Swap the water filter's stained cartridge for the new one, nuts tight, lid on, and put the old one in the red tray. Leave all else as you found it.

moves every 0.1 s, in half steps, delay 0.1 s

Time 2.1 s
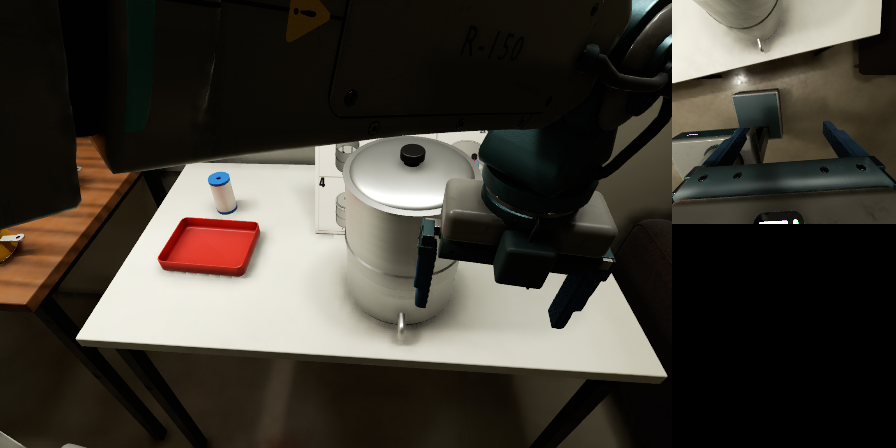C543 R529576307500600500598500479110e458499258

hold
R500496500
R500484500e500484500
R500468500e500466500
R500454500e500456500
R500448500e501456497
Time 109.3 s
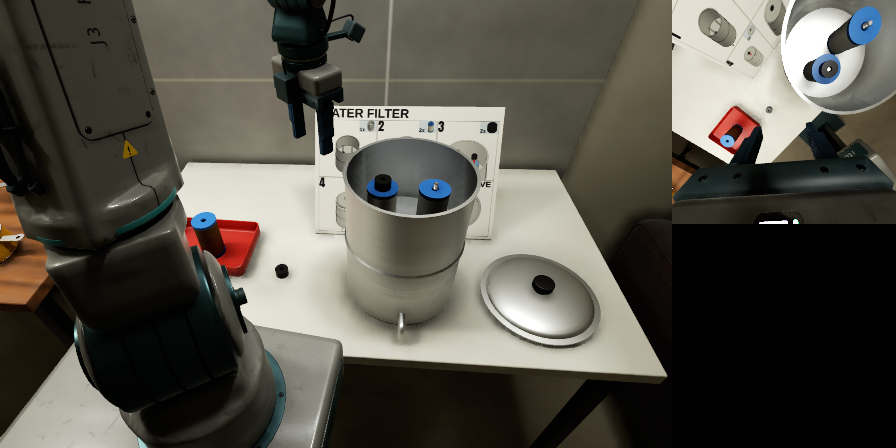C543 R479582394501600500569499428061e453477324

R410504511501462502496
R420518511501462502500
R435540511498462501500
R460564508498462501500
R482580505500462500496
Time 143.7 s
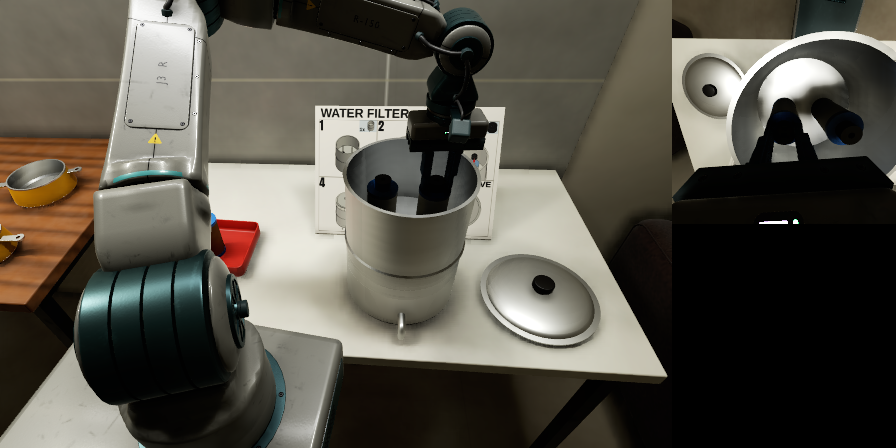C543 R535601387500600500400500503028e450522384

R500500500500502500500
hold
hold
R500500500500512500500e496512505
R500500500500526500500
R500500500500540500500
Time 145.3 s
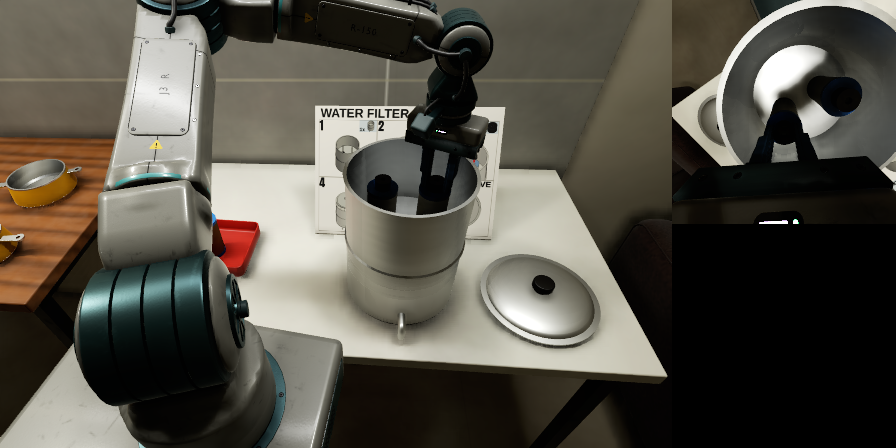C543 R535601387500600500418500557028e448529387

R500500500500544500500
R500500500500532500500
R500500500500518500500
hold
hold
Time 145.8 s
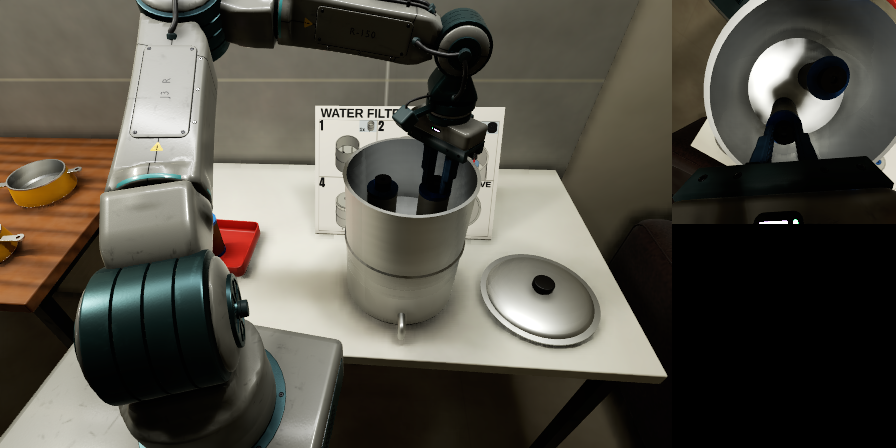C543 R535601387500600500439500579028e448531388

R500500500500512500500e499512506
R500500500500526500500
R501500502500542500500
R501500502500550500500
R501500502498546501500
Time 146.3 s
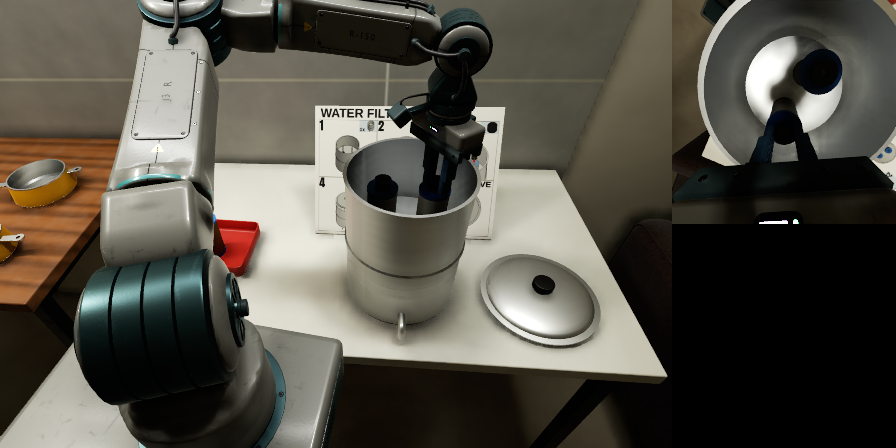C543 R535601387500600500459500591028e448534389

R501500502498534501500e499516506
R501500502500518500500
hold
hold
R501500502500500500515
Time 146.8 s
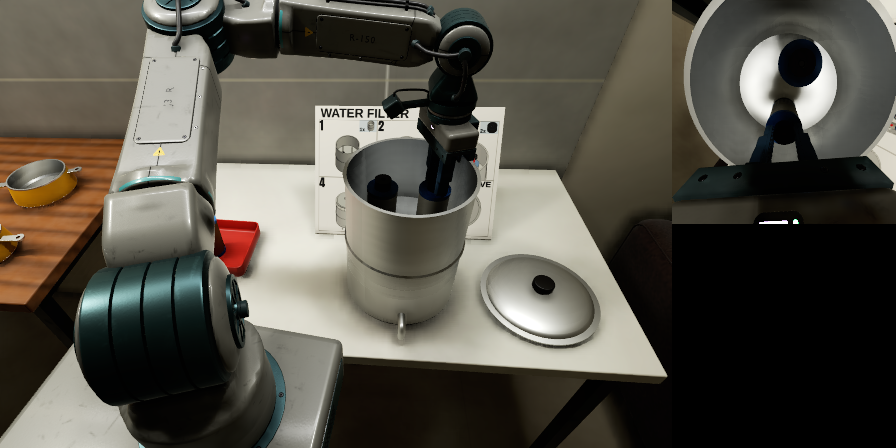C543 R535601387500600500478500598028e448536390

R501500502500500500512
hold
hold
hold
hold
R499500498500478500500
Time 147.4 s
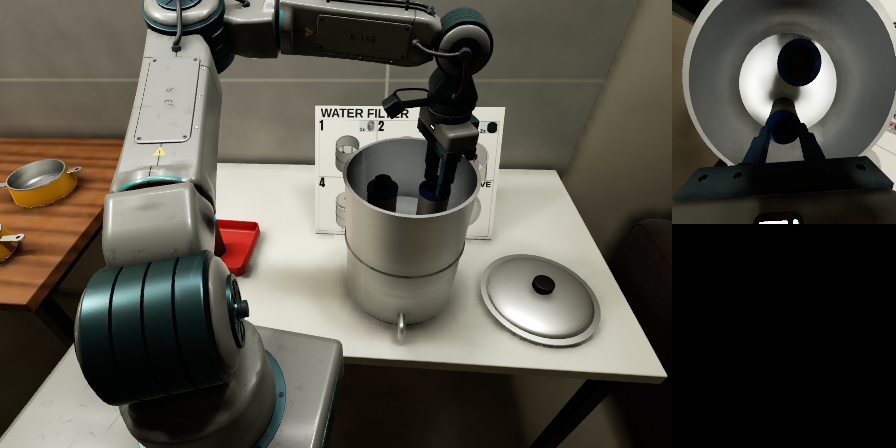C543 R535601387500600500478500598040e448536390

R499500498500450500500
R500500500500422500500e499478491
R500500500500402500500
R500500500500392500500e503466486
R500498500502390499500
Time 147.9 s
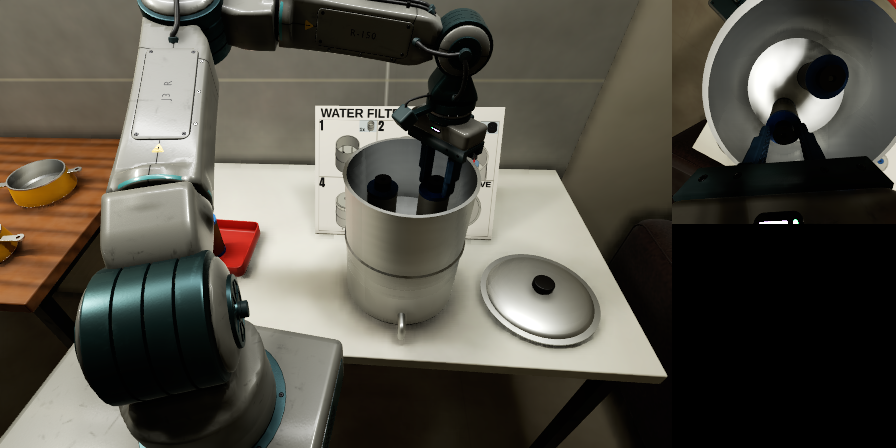C543 R535601387500600500425500566040e448529387

R500500500502390499500e506462481
R500500500500388500500
R500500500500388500500e511460478
R500498500500390500500
R500498500500390500500e513460477
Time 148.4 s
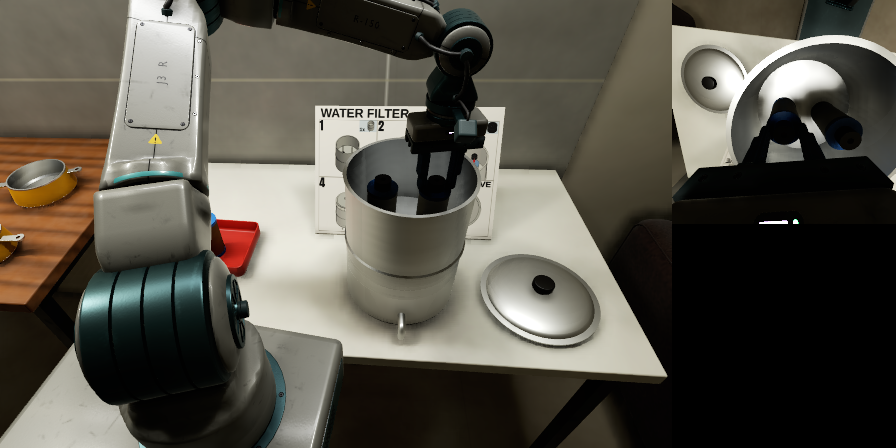C543 R535601387500600500405500470040e451518381

R500498500500390500500
R500500500500390500500
R500500500500390500500e518462470
R500500500500390500500
R500500500500390500500e520464469
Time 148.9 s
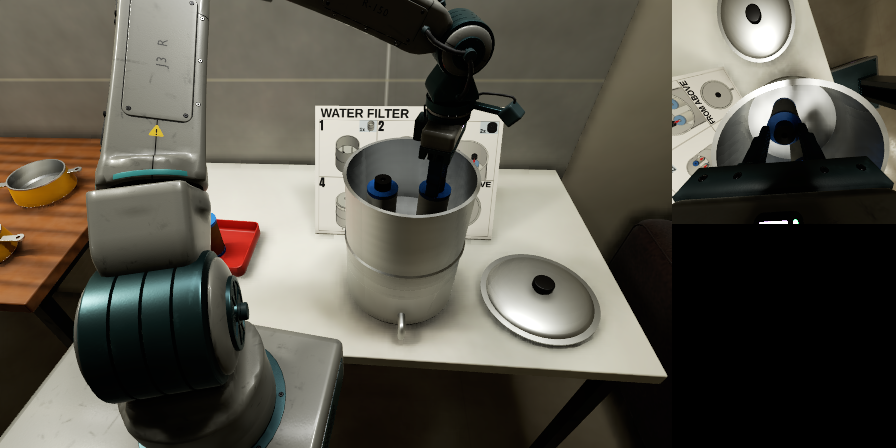C543 R535601387500600500476500403040e456507373

R502498499500390500500
R500498500500390500500
R500498500500390500500e525468466
R499500498500390500500
R500500500500390500500e526474467
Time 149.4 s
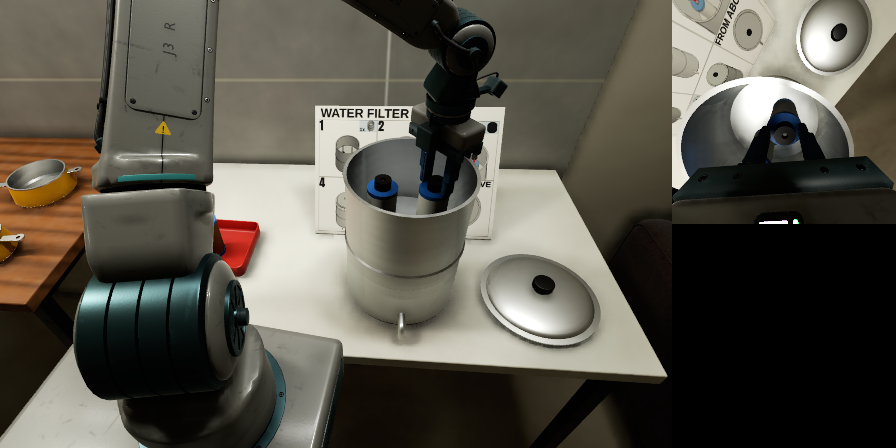C543 R535601387500600500570500429040e463498364

R500498500500390500500
R500498500500390500500
R500500500500390500500e526482470
R500500500500390500500
R499500503500392500500
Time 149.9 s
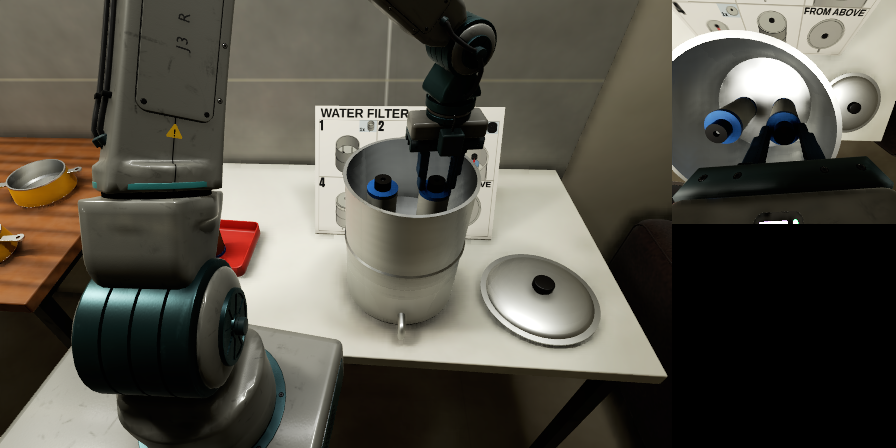C543 R535601387500600500597500523040e470492356

R500498500500412500500
R502500499500438500500e512494489
R500500500500466500500
hold
hold
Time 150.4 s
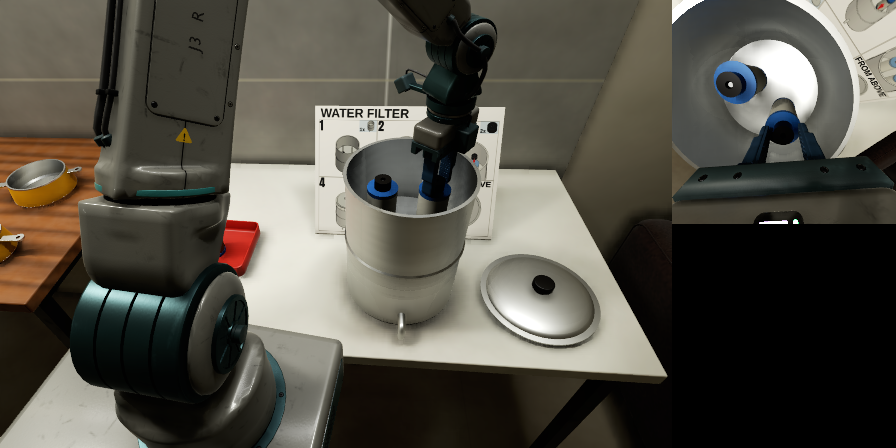C543 R535601387500600500567500574040e473490352

R499500498500502500493
hold
R500500500
R500500500500500500493
hold
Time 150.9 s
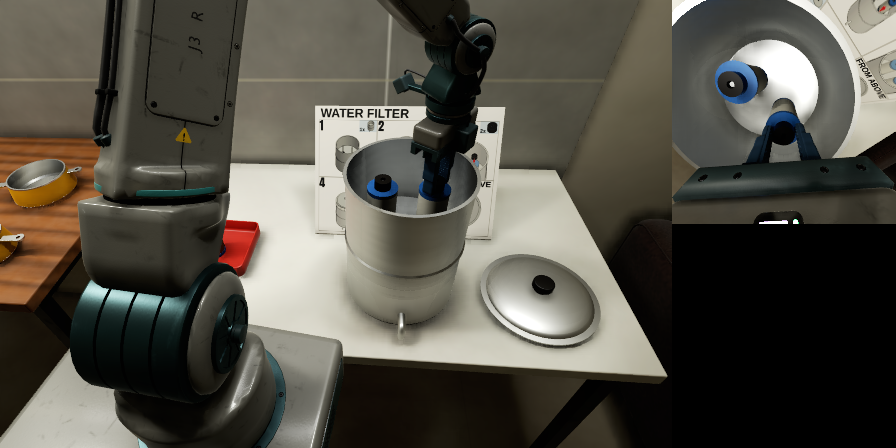C543 R535601387500600500568500574028e473490352

R501500502500500500493
hold
R501500502500500500493
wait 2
R501500502500518500500
R501500502500538500500
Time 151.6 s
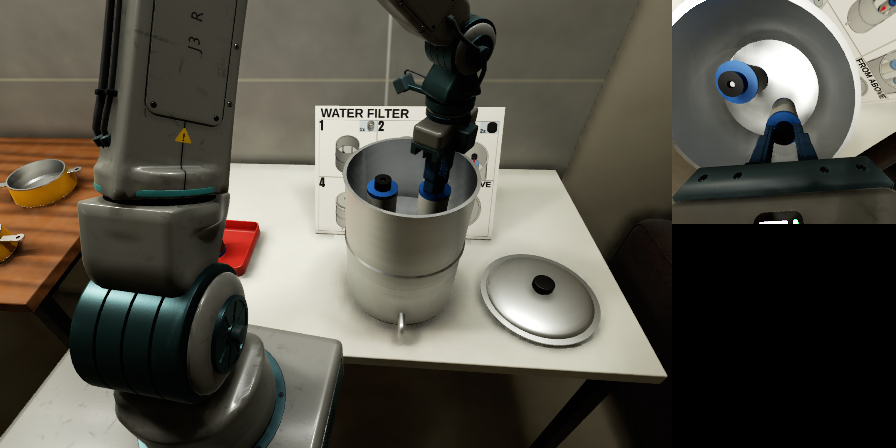C543 R535601387500600500571500570028e473490353

R501500502500548500500
R501500502500544500500
R501500502500528500500
hold
hold
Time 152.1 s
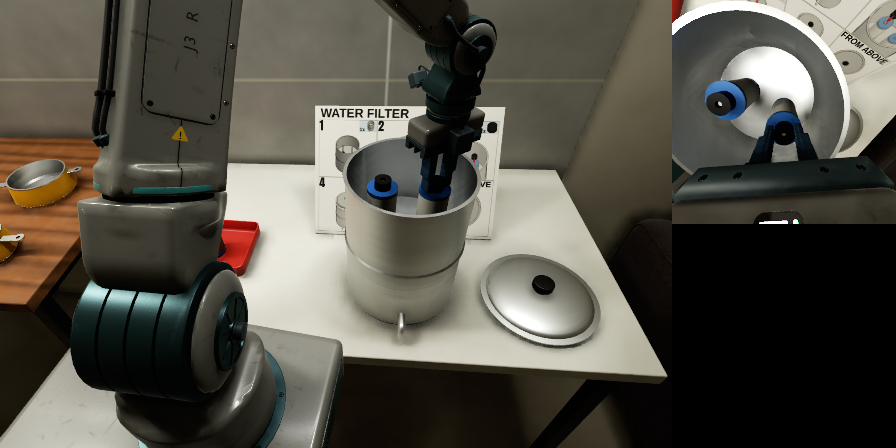C543 R535601387500600500588500547028e471491354

R500500500500520500500
R501500502500540500500e489508515
R500500500500546500500
R500500500500544500500
R500500500500528500500
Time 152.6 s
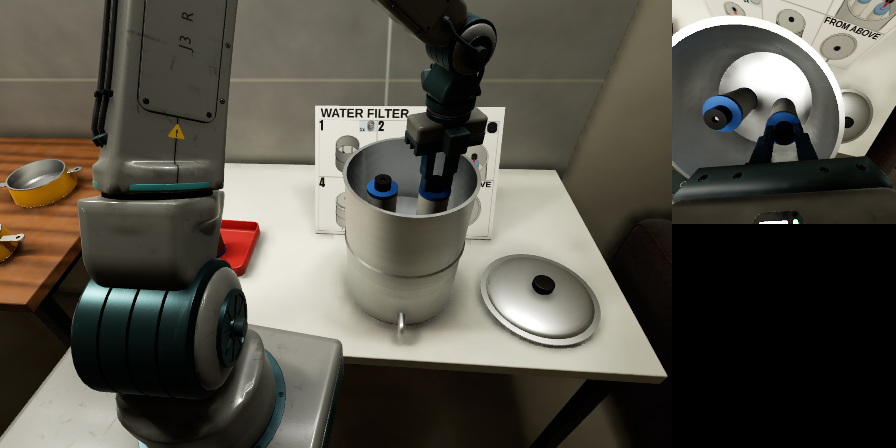C543 R535601387500600500598500518028e469493357

hold
hold
R500500500500520500500
R500500500500540500500
R500500500500546500500e487512516
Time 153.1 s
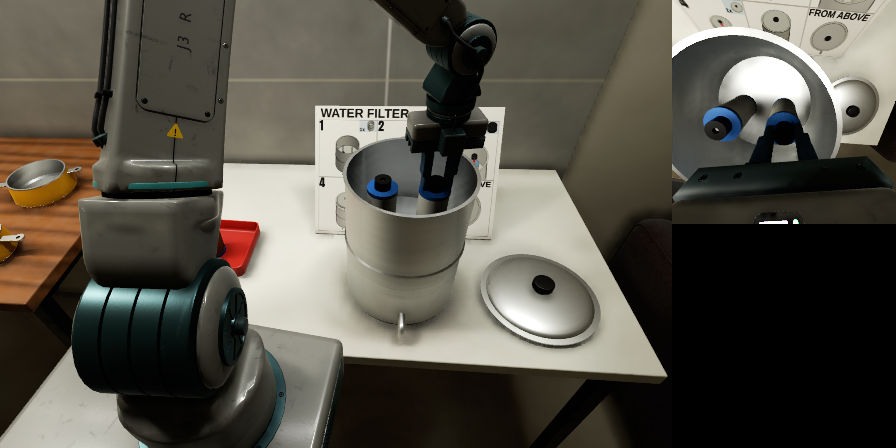C543 R535601387500600500600500499028e468493358

R500500500500542500500
R500500500500528500500
hold
hold
R500500500500518500500
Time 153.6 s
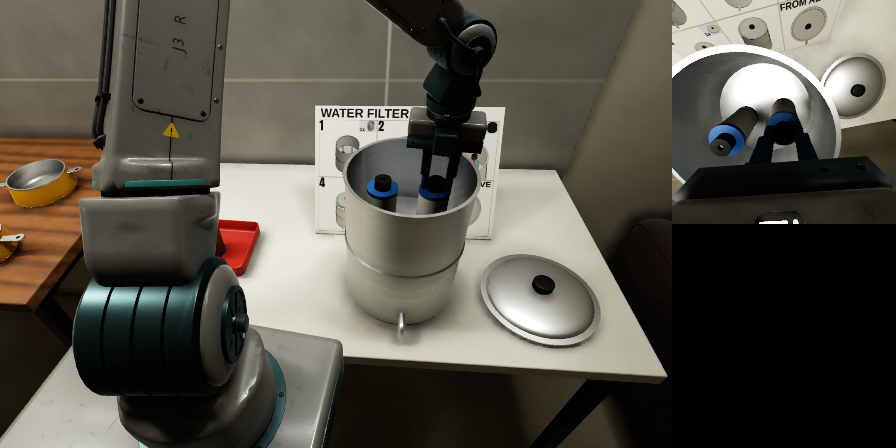C543 R535601387500600500598500478028e466495360

R500500500500538500500
R500500500500546500500
R500500500500544500500
R500500500500528500500
R500500500500510500500
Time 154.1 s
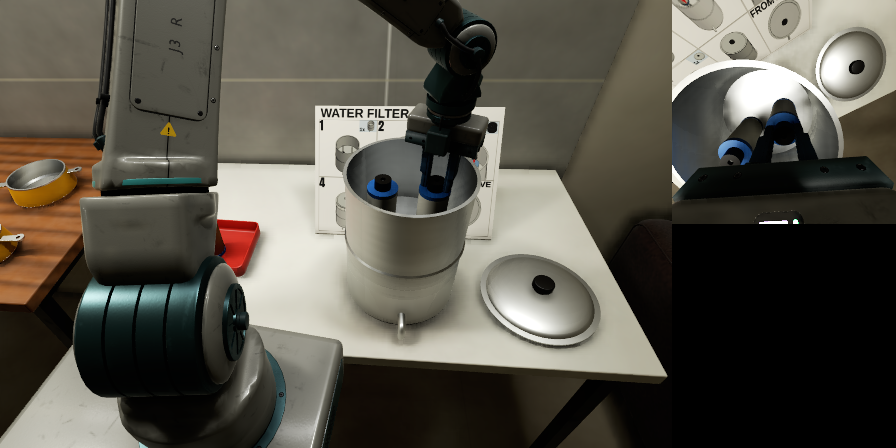C543 R535601387500600500585500447028e464497363

hold
hold
R500500500500520500500e491510511
R500500500500538500500
R500500500500546500500
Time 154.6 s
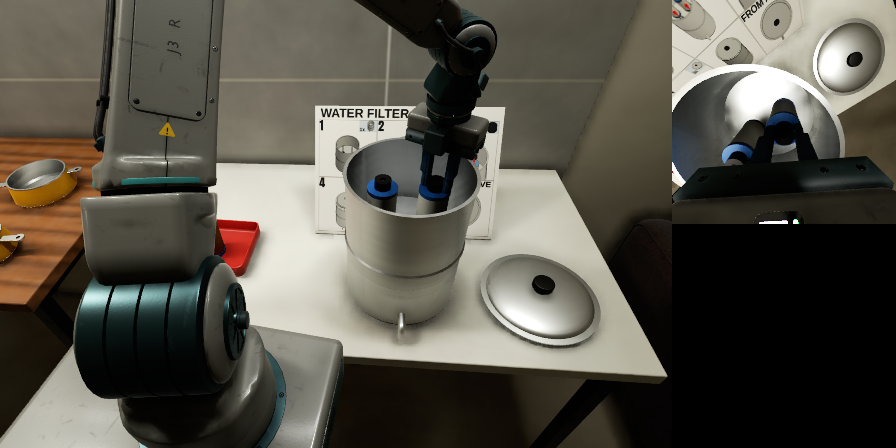C543 R535601387500600500576500435028e462498365

R500500500500544500500
R500500500500528500500
hold
hold
R500500500500520500500
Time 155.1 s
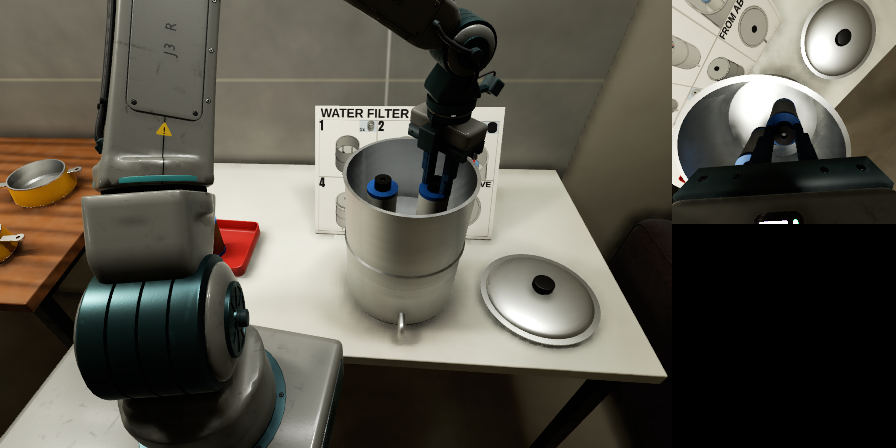C543 R535601387500600500561500421028e461500366

R500500500500538500500
R500500500500546500500e486516519
R500500500500544500500
R500500500500528500500
hold
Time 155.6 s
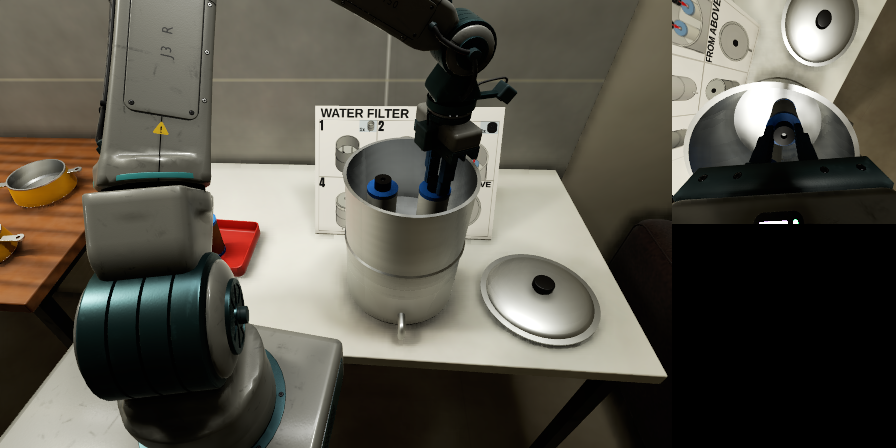C543 R536601387500600500531500405028e459503370

hold
R500500500500520500500
R501500502500538500500
R500500500500546500500
R498502501500544500500e488520518
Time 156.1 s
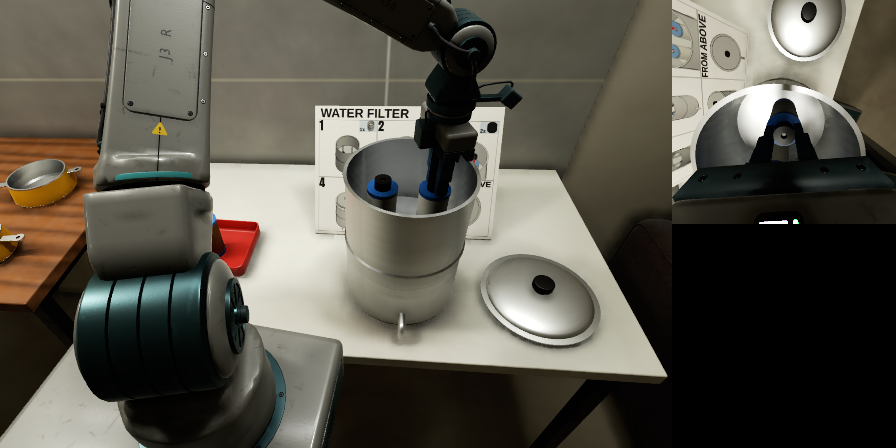C543 R536601387500600500508500400028e457505371

R498502501500528500500
hold
hold
R499502503500518500500
R498502501500538500500
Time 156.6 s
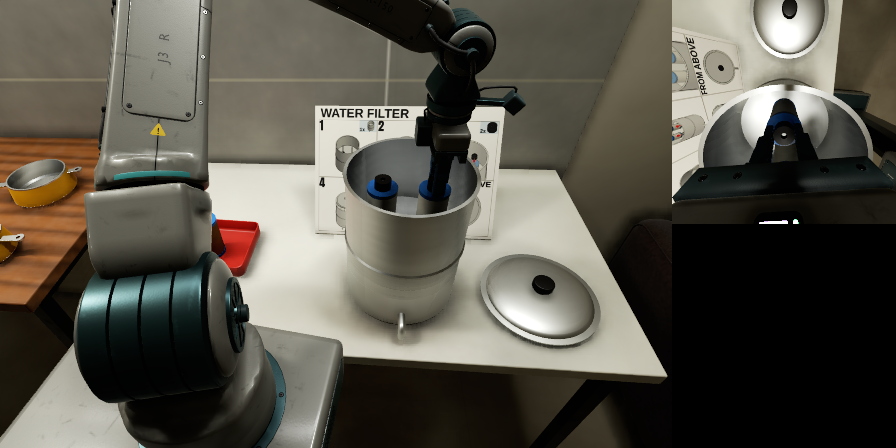C543 R536601387500600500491500400028e456507373

R498500501500546500500
R498500501500544500500
R499500503500528500500
hold
hold
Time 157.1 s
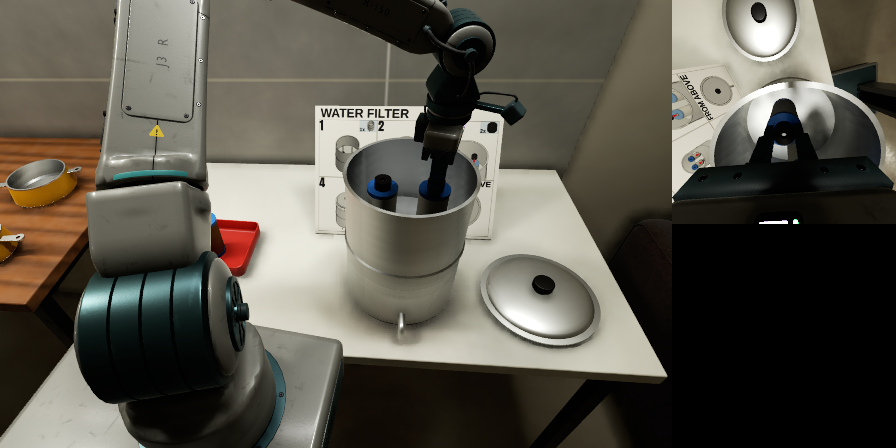C543 R536601387500600500462500408028e455509375

R499500503500520500500e494512509
R499500503500538500500
R499500503500546500500
R499500503500544500500
R499500503500528500500
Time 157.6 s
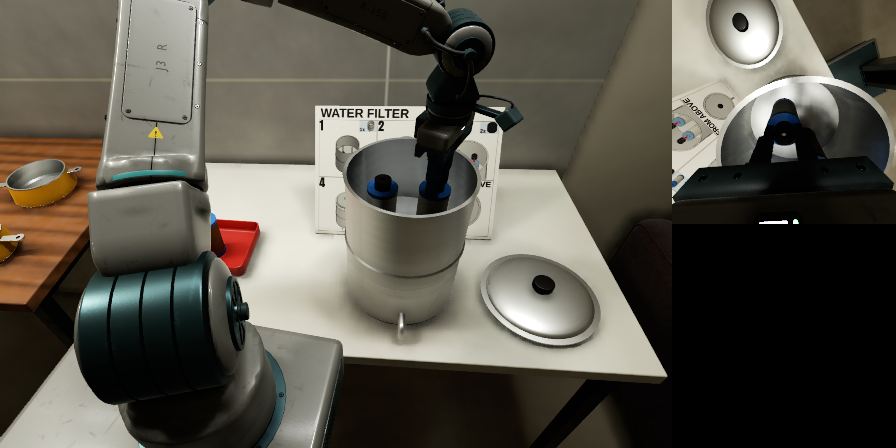C543 R536601387500600500436500423028e453513378

hold
hold
R499500503500518500500e497514509
R499500503500538500500
R499500503500546500500
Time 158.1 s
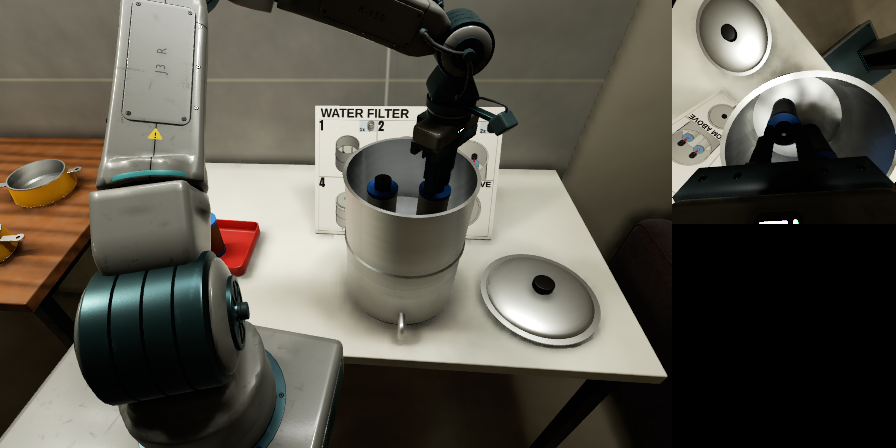C543 R535601387500600500423500436028e452515380

R499500503500544500500
R499500503500528500500
hold
hold
R499500503500520500500
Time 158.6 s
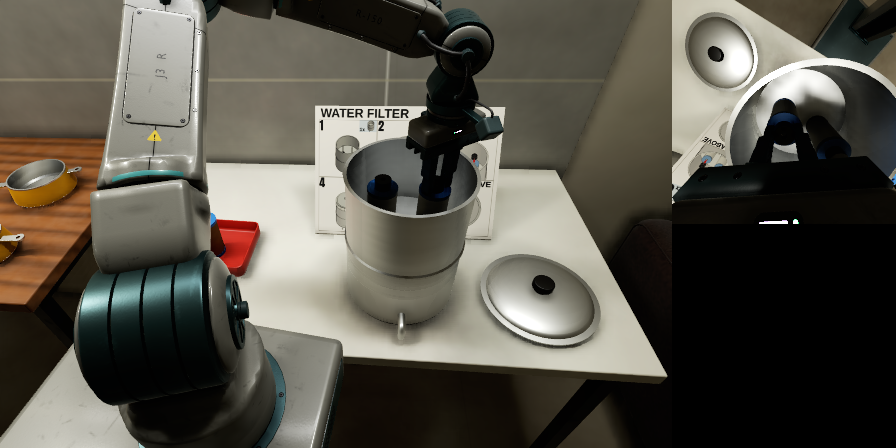C543 R535601386500600500411500454028e451517381

R499500503500538500500e496520512
R499500503500546500500
R499500503500544500500
R501500502500530500500
hold
